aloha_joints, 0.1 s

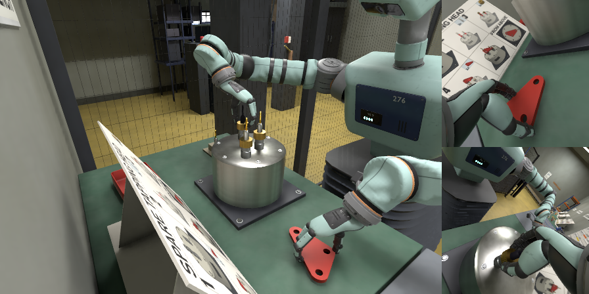R joints 94 64 -55 89 161 -106 -27, 518 -150 190, 0 0 -100, -37 93 0, 27, tips 14 19 104, 18 58 106, 4 58 105. L joints 90 73 -84 123 67 -61 83, 527 160 16, -1 -3 -100, -94 34 0, 64, tips 13 -3 105, 18 -79 105, 4 -79 105. Torso joints 144. Base. Camera 848 387 429, -39 -81 -44, -89 45 -3
[1.565, 1.276, -1.464, 2.139, 1.170, -1.059, 1.451, 0.79, 0.013, -0.003, 0.105, 0.018, -0.079, 0.105, 0.004, -0.079, 0.105, 1.648, 1.113, -0.965, 1.546, 2.807, -1.853, -0.474, 0.33, 0.014, 0.019, 0.104, 0.018, 0.058, 0.106, 0.004, 0.058, 0.105, 0.144, 0.000, 0.000, 0.000]

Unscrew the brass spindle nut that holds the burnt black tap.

[1.567, 1.280, -1.463, 2.143, 1.172, -1.060, 1.452, 0.60, 0.014, -0.037, 0.100, 0.018, -0.056, 0.105, 0.004, -0.068, 0.105, 1.589, 1.233, -0.919, 1.743, 2.523, -1.539, -0.153, 0.37, 0.013, 0.018, 0.103, 0.018, 0.061, 0.105, 0.004, 0.061, 0.105, 0.144, 0.000, 0.000, 0.000]
